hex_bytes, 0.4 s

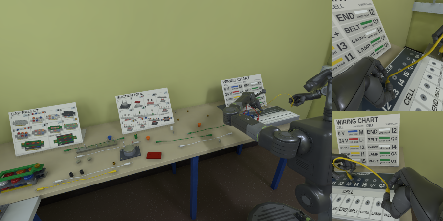R 925 597 1130, -64 76 -7, -11 0 99, 2, tips 18 33 107, 18 56 108, 7 45 62, -10 43 56, -22 41 51. L 721 639 1158, 56 81 -19, -32 0 -95, 7, tips 18 -31 107, 18 -62 108, 6 -43 70, -10 -40 62, -22 -40 55. Base. Camera 1496, -3 46 89, 100 6 0

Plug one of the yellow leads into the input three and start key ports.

800800800800800800FFF8008008008008008008008008008008008008008008007EC80A8048138197EAFFF7F97C68008078548038007F88188007FE81780680A81D800800800
